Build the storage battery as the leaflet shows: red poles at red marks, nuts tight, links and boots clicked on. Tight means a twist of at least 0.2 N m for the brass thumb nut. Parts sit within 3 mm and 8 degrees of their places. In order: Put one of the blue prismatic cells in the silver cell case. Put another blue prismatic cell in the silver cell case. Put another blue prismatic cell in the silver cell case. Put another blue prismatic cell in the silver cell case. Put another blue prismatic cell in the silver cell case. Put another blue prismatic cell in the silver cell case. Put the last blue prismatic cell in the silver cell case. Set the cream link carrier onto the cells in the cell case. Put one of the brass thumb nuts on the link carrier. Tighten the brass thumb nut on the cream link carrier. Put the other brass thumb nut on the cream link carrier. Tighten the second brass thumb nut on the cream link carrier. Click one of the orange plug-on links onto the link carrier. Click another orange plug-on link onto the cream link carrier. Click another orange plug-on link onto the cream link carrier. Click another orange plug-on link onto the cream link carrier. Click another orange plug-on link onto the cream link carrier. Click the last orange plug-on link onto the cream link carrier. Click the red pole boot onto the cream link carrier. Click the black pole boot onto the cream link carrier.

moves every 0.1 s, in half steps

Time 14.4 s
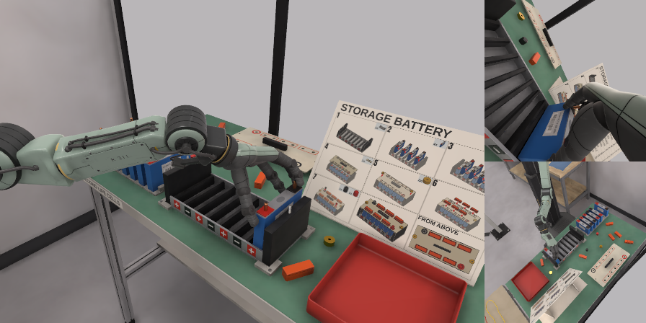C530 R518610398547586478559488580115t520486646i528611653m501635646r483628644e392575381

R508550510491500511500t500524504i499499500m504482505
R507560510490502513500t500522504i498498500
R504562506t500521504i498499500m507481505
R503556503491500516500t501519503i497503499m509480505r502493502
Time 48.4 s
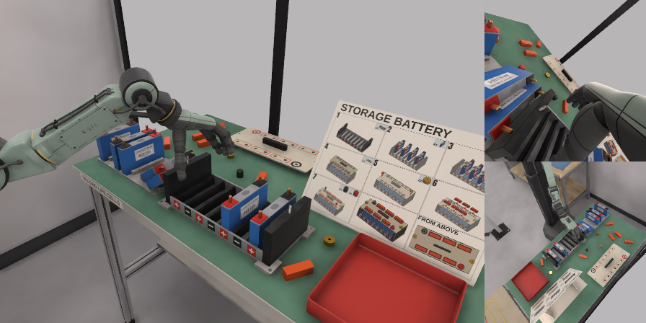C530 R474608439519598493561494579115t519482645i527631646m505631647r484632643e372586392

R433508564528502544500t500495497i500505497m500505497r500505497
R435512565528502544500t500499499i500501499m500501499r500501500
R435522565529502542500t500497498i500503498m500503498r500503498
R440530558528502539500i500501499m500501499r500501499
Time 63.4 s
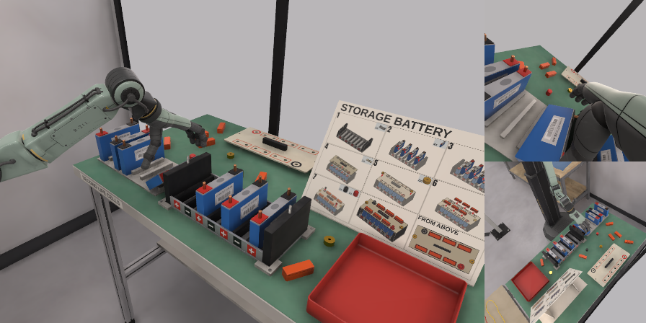C530 R453614456501600502563498578115t519466635i528645635m505646636r484646632e364589394

R500522500
R499532502
R501536503
R499540502498500499500
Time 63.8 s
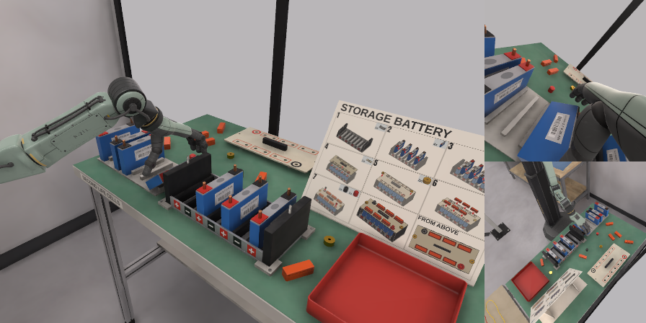C530 R453620456500600502563498578115t519466635i528645635m505646636r484646632e362589394

R499540502
R500534500
R500526500
R500514500
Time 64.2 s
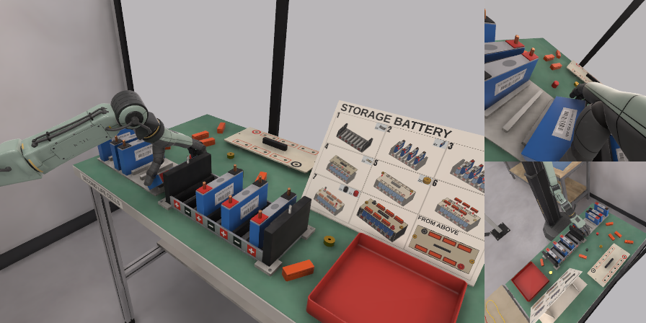C530 R453628456501600501563499578115t519465635i528645635m505646636r484646632e361590393

Rt500501500
hold
Rt499501500i500499501m500499501r500498502
Rt499501501i500496504m500495504r500494504
Rt499501501i500493506m500492507r500491506
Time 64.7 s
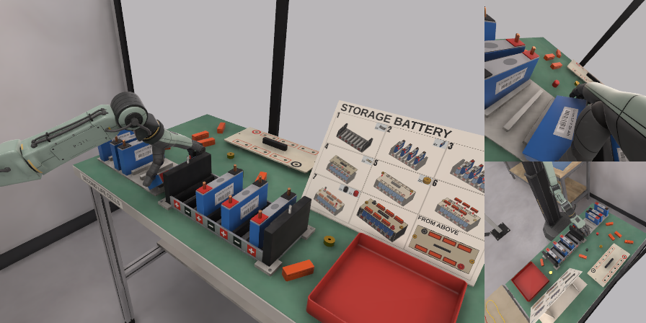C530 R452628456501600501563499578115t520463634i528644637m505644637r484644634e361590393

Ri500490508m500490508r500490507
Ri500499500m500489507r500496503
R499504497500500500500t499512506i499493502m500498499r500499501
Rt499524511i499486504m500495498r500495502
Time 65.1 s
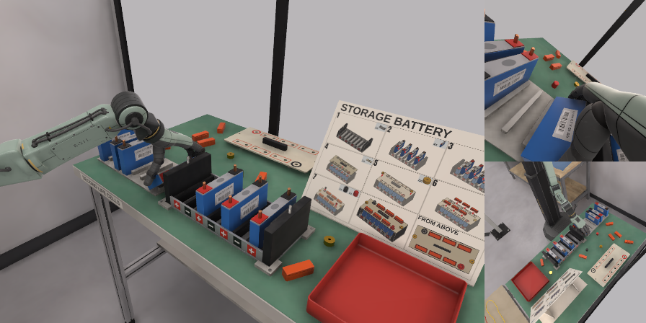C530 R453628457501600501563498577115t521465635i528639640m505638644r484638639e361590393

Rt500535513i499479506m500490499r500493502
hold
Rt500533509i499475508m500485504
Rt499531509
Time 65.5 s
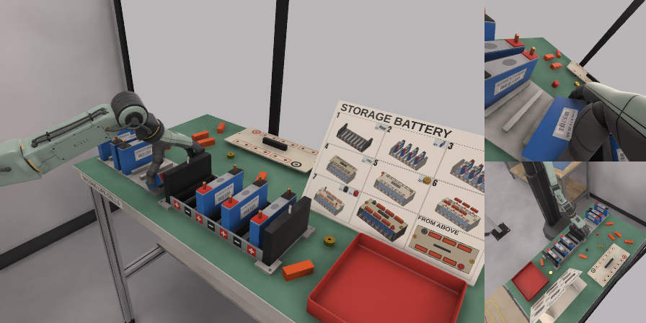C530 R453628456501600501563499578115t522474640i528638641m505637642r484637638e361590393

Rm500485504
R499504497
R500502496496500498500
R500498496496500494500
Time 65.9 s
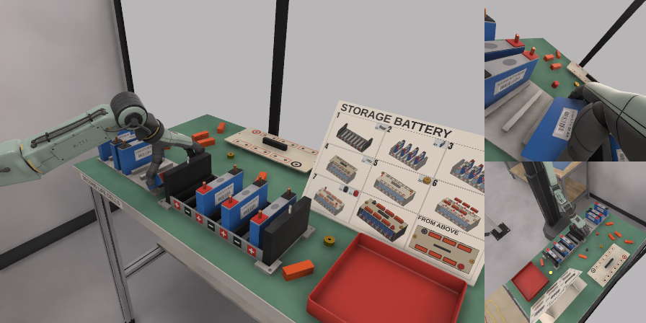C530 R453628456502600501563498578115t522474640i528638641m505637643r483637639e360590393

R500494496492500490500t497529508m500485503r501494502
R497490497485502484500
R496488500483502479500
R494488504480500476500
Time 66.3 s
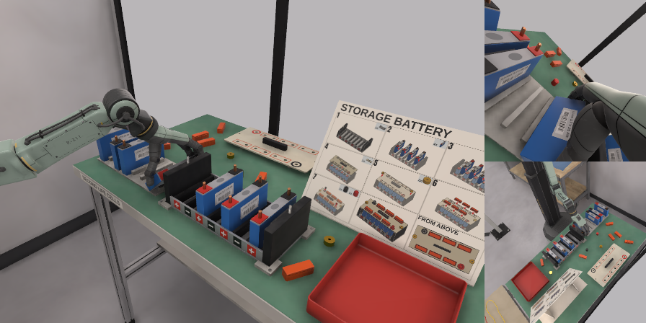C530 R453627456511599493563498578115t522474640i528637642m506636643r484636639e356591393

R491488505477500474500
R490490508476500471500t497528508r501494502
R487494509478502472500
R485492509478502472500
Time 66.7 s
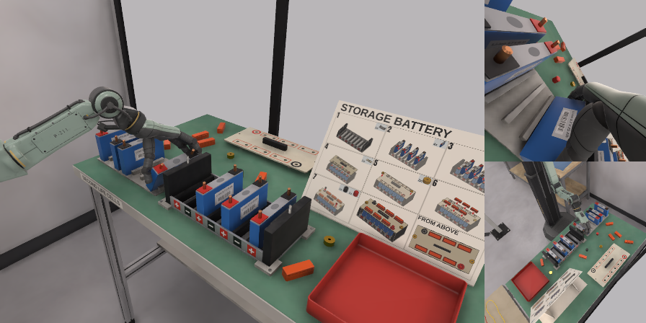C530 R452625457531592477562499578115t522474640i528637642m506636643r484636639e350593394

R485494509476500471500t496527508
R484498510475500473500
R484502510477500474500
R487504509480500476500t495527507m500485503r501494502
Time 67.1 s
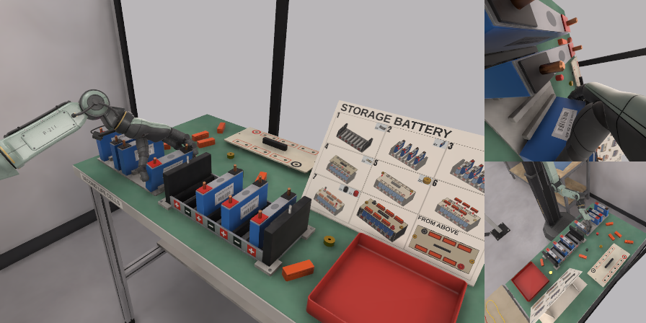C530 R449625458551576460562500578115t522474640i528637642m506636643r484636639e345594394

R488504508483500479500
R489502506486500483500
R492502503492498490500t494525507
R497500501
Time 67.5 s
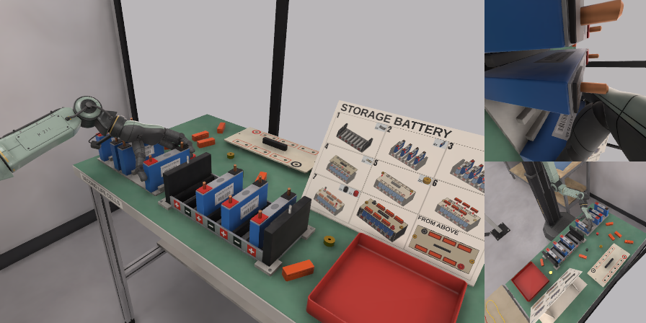C530 R447625459560564452562500578115t522475640i528637642m506636644r484636639e342594394

hold
hold
R501500498t500512505i499488505m500492502r501496501
Rt501500500i500500501m500500501r500500501
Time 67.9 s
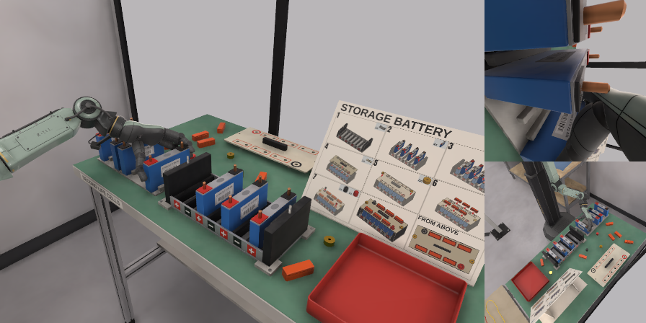C530 R447625459560564453562500579115t522474640i528638642m506637644r484637639e342594394

Rt499500500i500500499m500500499r500501500
Rt498500499i500500499m500500499r500500499
R500502500t498499499m500500499r500500499
Rt501498498i500500499m500500499r500501499
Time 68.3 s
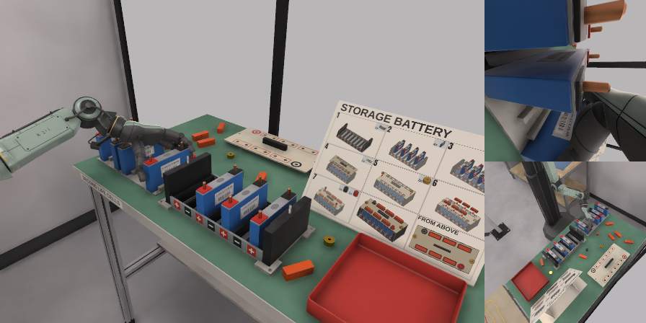C530 R447625459560564453562500579115t523472639i528640640m506639642r484639637e342594394

Rt496495497i499504496m500504496r500505496
Rt494492495i499507494m500508492r500508493
Rt495493495r500506495
Rt496496497i500502499m500503498
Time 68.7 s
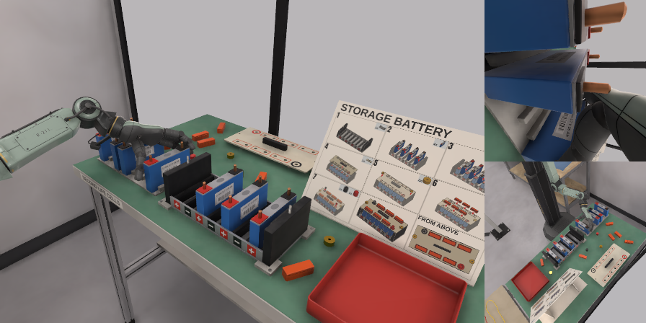C530 R447625459560564453562500578115t520462632i528647634m506647635r484646631e342594394

R502492501501500503500
R503480499504500506500t497502501
R503468499509502513500t498502501
R501458498514502517500
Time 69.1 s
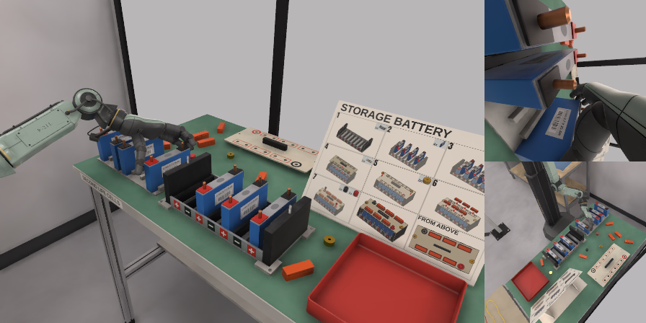C530 R447620459555570456563500578115t518463633i528646635m506646636r484646631e344594394

R501454498519500522500
R501456498520500524500t501502501
R500464500518500524500t502502502
R498474499515500520500
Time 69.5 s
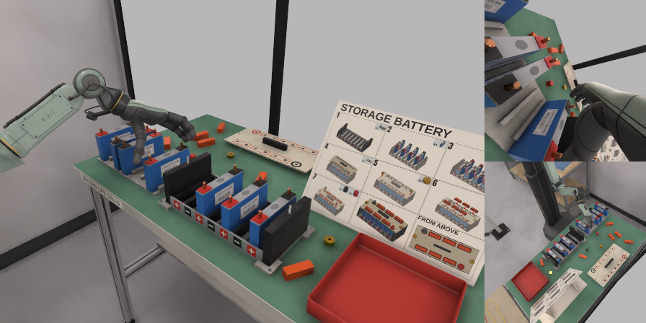C530 R447613459544583466563499578115t518465634i528646635m506646636r484646631e348593396

R498484499509502513500t501501501
R500492500
hold
R500500500500500500500
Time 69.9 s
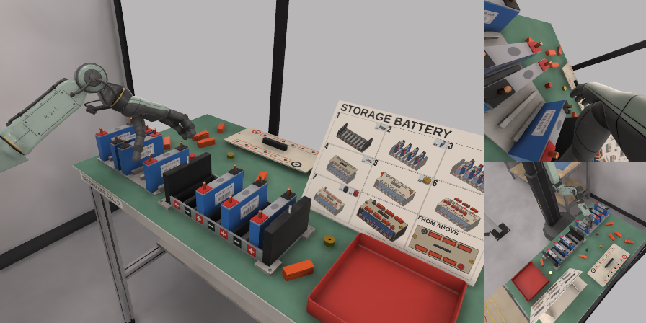C530 R446611460539587469563500578115t519466635i528646635m506646636r484646631e350592397

hold
hold
R502504496
R504504495501498498500
R504502495
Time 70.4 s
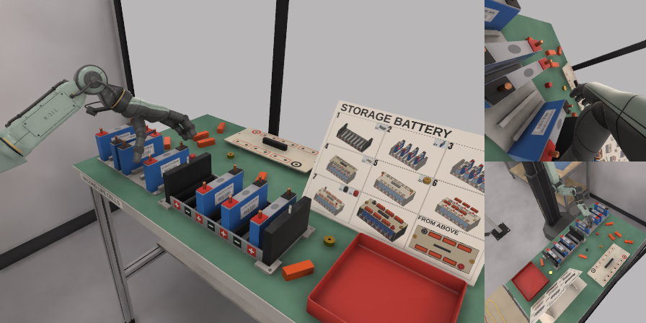C530 R447611459540587470562499578115t519466635i528646635m506646636r484646631e350592396

hold
R500500500
hold
R499502502
R500516500
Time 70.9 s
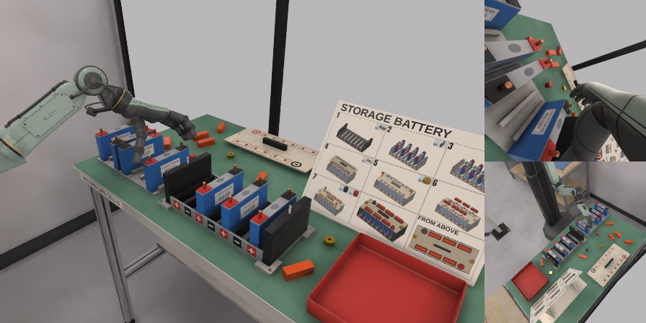C530 R447612459540587470562499578115t519466635i528646635m506646636r484646631e349592396

R500530500
R500536500
R500532500
R500520500
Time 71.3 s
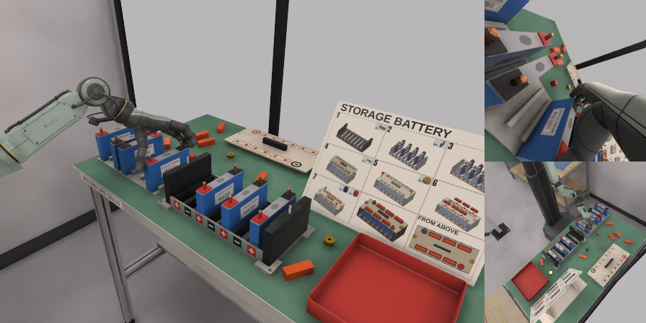C530 R447619459540587470562499578115t519466635i528646635m506646636r484646631e348593395

hold
hold
Rt501500500i500498502m499498502r500499501
Ri500494505m499495505r500496504
Rt501500500i500491507m500492507r500493506
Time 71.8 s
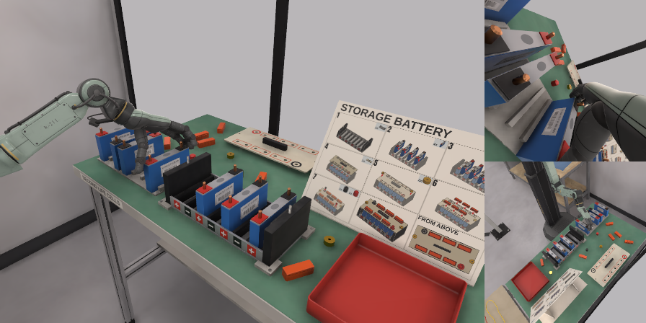C530 R447619459540587470562499578115t519465635i528644638m505644638r484645633e348593394

Ri500489507m500490507r500490507
Ri499499500m500492505r500489507
R499502497499500502500t501512507i499492503m500497500r500495504
Rt501525512i499485505m500494499
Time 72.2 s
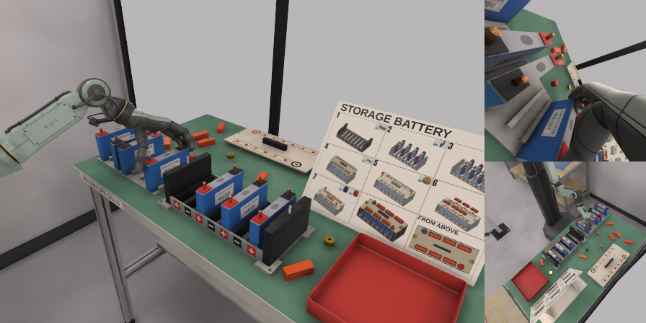C530 R447619459540587470562499578115t519464634i527640640m505638644r484634641e348593395

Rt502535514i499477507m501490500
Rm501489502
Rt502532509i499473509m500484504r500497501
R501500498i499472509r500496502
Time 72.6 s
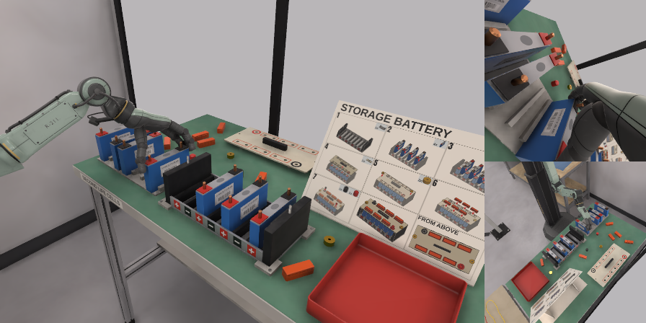C530 R447619459539587469562500578115t519475641i528639641m505638642r484633642e348593395

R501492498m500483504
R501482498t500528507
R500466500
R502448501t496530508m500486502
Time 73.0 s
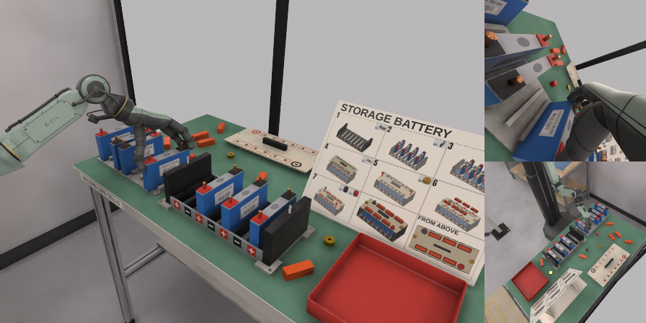C530 R447617459539587470562500579115t522475641i529636643m505636644r484630643e348593395

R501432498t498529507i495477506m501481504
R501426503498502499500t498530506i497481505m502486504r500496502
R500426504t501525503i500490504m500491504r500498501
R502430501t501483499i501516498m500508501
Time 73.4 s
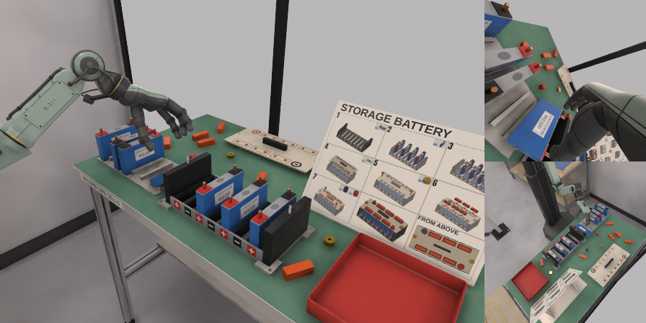C530 R447600459540586470562499579083t519511649i527608652m506617649r484627645e353591399

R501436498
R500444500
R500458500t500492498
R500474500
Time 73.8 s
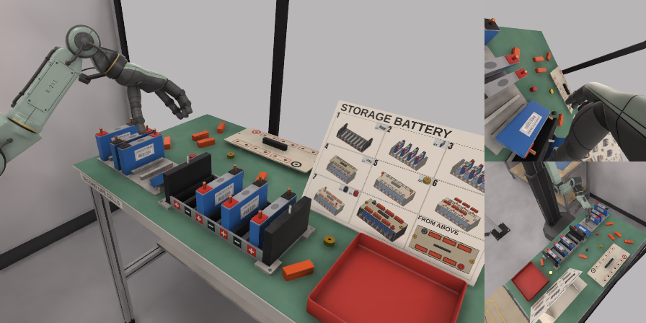C530 R447589459540587470562499579115t519488647i528626649m506627649r484628645e358589404

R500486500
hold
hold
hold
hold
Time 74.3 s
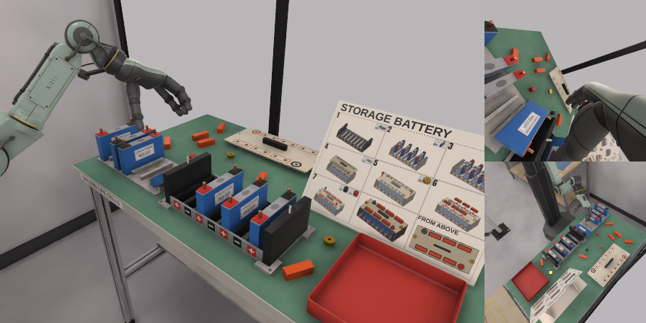C530 R447587459540587469562500579115t519486647i528626649m506627649r484628645e359588405

R506516501506500507500t500497499i500503499m500503499r500502499
R512534499511500514500
R520556496518500524500t500494497i500505497m500505497r500505497
R527576495524502533500t500499499i500500499m500500499r500501500
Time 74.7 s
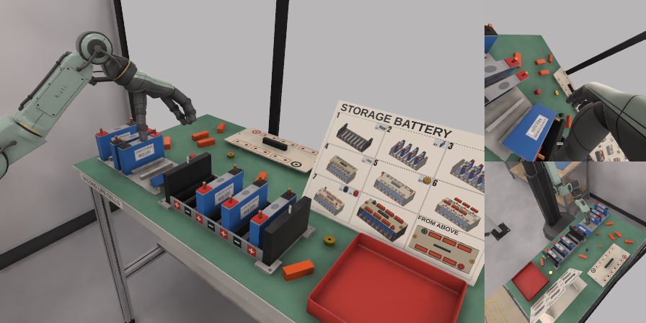C530 R449594459530592476562500578115t519483646i528629647m506630647r484631643e361588402

R533584495529502537500t500497498i500503498m500503499r500503498
R531582494528502535500t500499499i500502499m500501500r500501499
R525564494523502526500t500495497i500505497m500505497r500505497
R515540496517500516500t500493496i500507495m500507495r500507495
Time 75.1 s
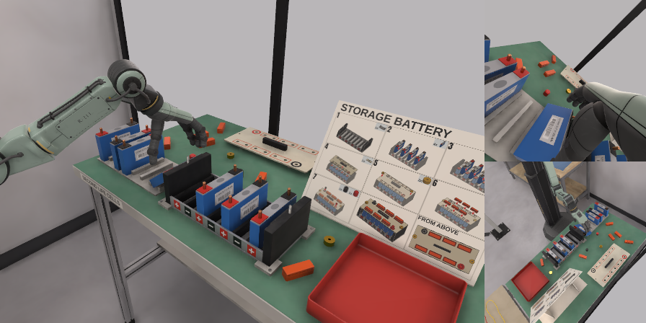C530 R455613458503600496563501578115t519478643i528633644m505634645r484635640e366588398

R505518498507500508500t502490495i500510493m500510493r500509494
Rt500490494i500511492m500510492r500508493
Rt497493496r500507495
R500500500t499496497
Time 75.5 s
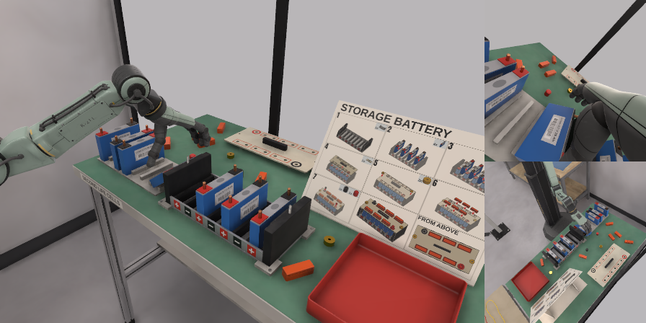C530 R455614458501600498563501578115t518467637i528645636m505645636r484645633e367587397

R500502500
R500516500
R500532500
R498542499503500499500
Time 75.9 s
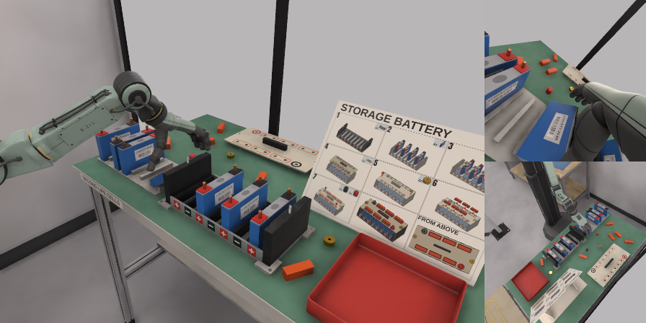C530 R455619459501600498563500578115t520466636i528646635m505646636r484646632e366588397

R498546499
R498546499
R497538501
R497520501
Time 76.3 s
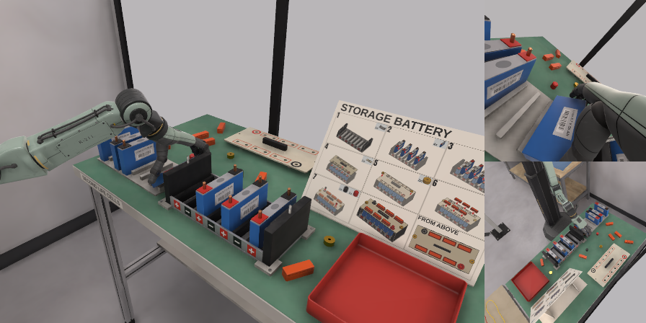C530 R455628458502600499563500578115t520466636i528646635m505646636r484646632e363589395

hold
hold
R500502500i500498502m500499501r500497502
Ri500494504m500495504r500494505
Ri500491507m500492507r500491507
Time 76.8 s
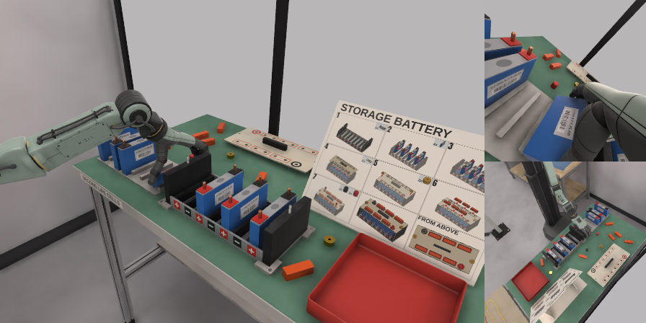C530 R455628459502600499563500578115t520466635i528643637m505644637r484643635e362589395

Ri500492506m500490508r500490507
Ri500498500m500498501r500498501
Rt500512506i499493501m500498498r500495502
Rt500525511i499486504m500494499r500494502
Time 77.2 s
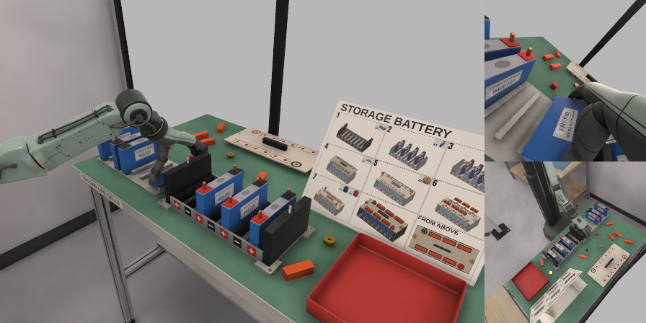C530 R455628459502600499563499578115t520468636i528640640m505639641r483639638e363589395

Rt501535512i499480506m500490501
Rt500531510i499480507m500490502r501492503
Rt501532509i499477508m500487504
Rt500531508i499476508
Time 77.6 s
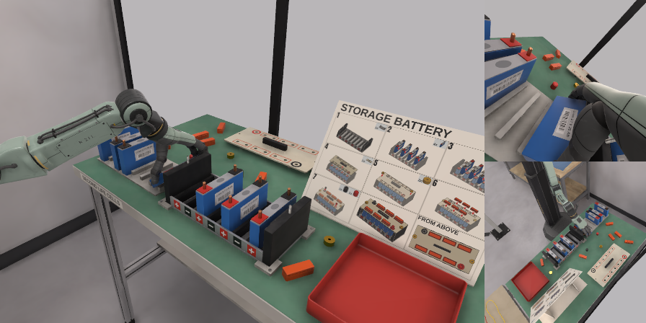C530 R455628459502600499563499578115t521475640i527639640m505639641r483639638e363589395

R497502497500500500500t500530508m500486504r501491503
R497500497497500497500t499529508
R500496496496500494500
R498492495492500490500
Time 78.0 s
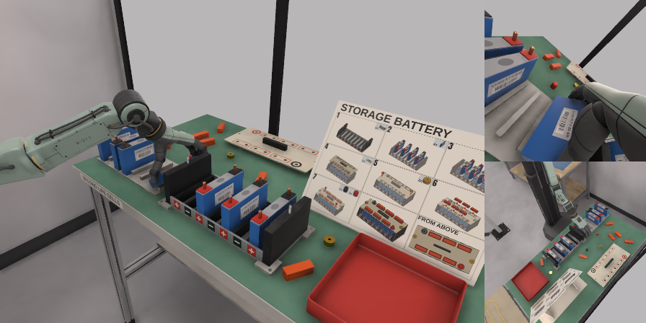C530 R455628458506600498562498578115t522475640i528638641m505637642r483637639e361590395

R497488497486502483500
R495486498483502479500
R490486498480500477500t497530508m500488502r501494502
R485488500477500474500
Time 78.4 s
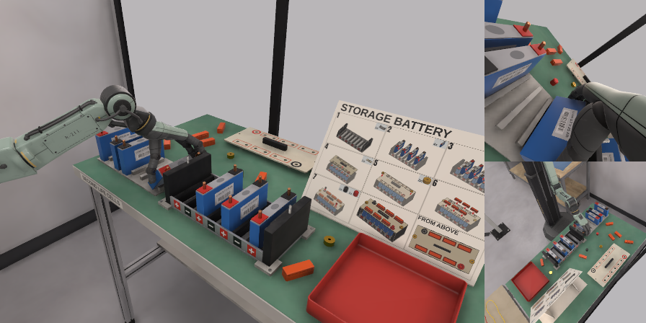C530 R454626457522596484562499578115t522475640i528637641m506637643r483636639e356591395

R482486501478500472500t496529508
R479490502478500472500
R480494504476500471500
R481498507475500473500
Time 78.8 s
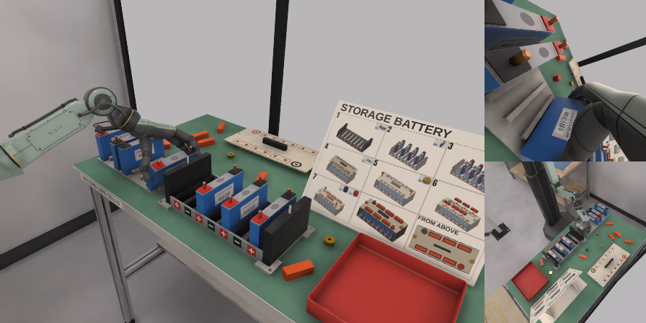C530 R450624457542585467562500578115t521475640i528637641m506637643r483637639e348593394

R482502510477500474500
R484504510479500475500t495528508i499477507r501493502
R488502508481500478500
R490502507484500482500
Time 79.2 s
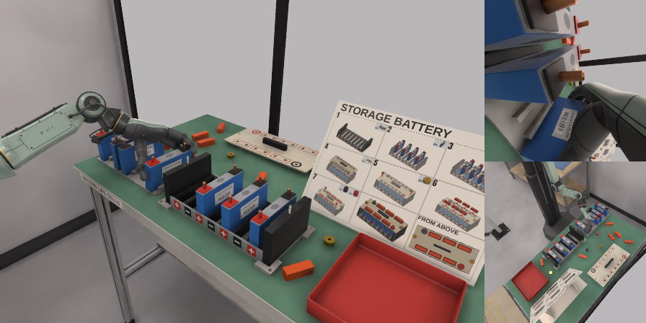C530 R448625458554572456563501578115t521474640i528637641m506637643r484636639e344594394

R490502507487500485500
R494500504493500490500
hold
R498498499
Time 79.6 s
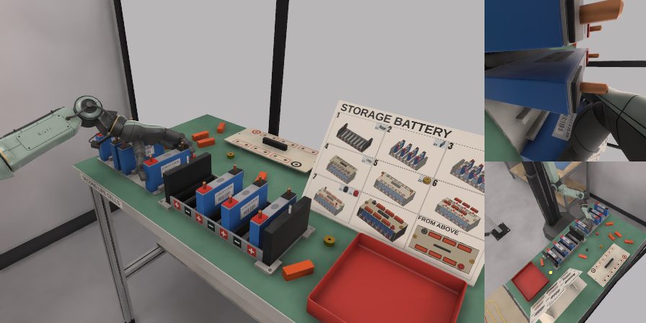C530 R448625459559565452563500578115t521474640i528637641m506637643r484636639e343594394

hold
Rt495528507
hold
hold
R498498499
Rt494526507r501492503
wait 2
R499500497t498512504i500489504m500494501r501496501
Rt501500500i500500501m500500501r500499500
Rt500499500i500500499m500501500r500500499
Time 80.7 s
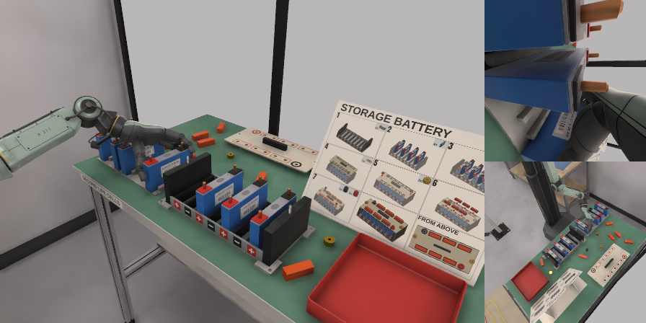C530 R447625459559565452563500578115t521475640i528638641m506638642r484637639e343594394

Rt498499499i500499499m500500499r500500499
Rt501498499i500499500m500500499r500500499
Rt499499499i499500500m500500499r500501500
Rt498495497i499504497m500504496r500505497
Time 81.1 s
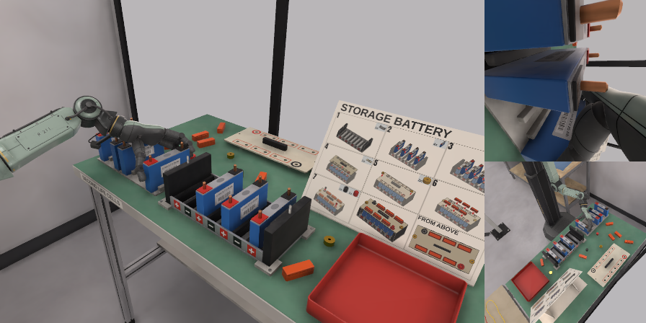C530 R447625459559565452563501578115t523473639i529641639m506640641r484639637e343594394

Rt496493496i499506494m499507493r500506495
Rt495494496i499506495m499506495r500506495
Rt496494496i500502499m500503499
R502490501503500503500m500500501
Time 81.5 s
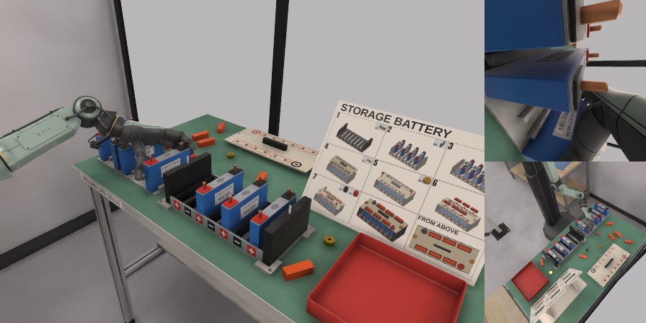C530 R447625459559565452563500578115t520464634i527647634m505646635r484646632e343594394

R502472501507500510500t498500499
R503456499511500518500t498501500
R502446495517500525500
R502448495520500529500t499502501
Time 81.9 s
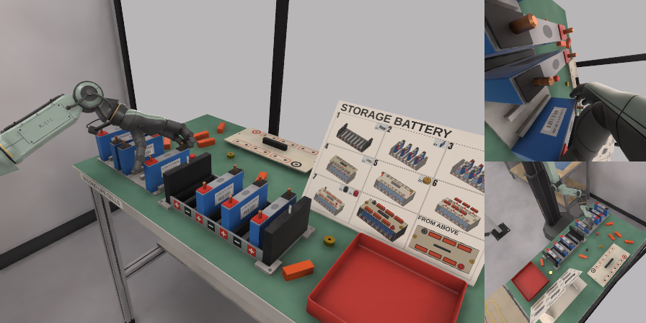C530 R447619459552573457563501578115t518463632i528646635m505646636r484647631e346593395

R503460497518500528500t501502502
R503476499513502519500t502501502
Rt502501501
R498498499501500503500t501501501
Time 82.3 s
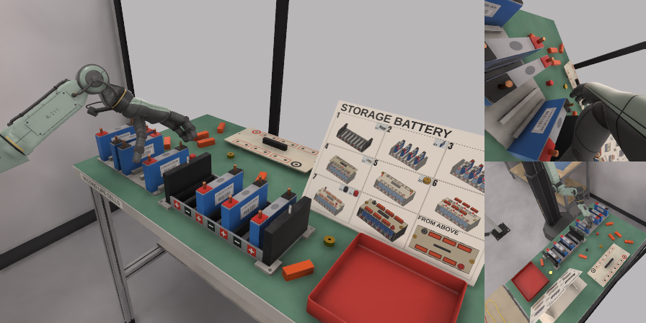C530 R447612459539586466563502578115t519465635i528646635m505646636r484647631e350592397

hold
hold
hold
hold
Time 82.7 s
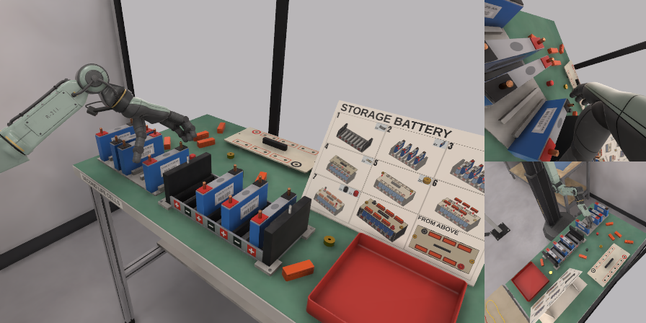C530 R447612458539586466563502578115t519466636i528646635m505646636r484647631e350592397

hold
R502514501
R504530502
R502536501
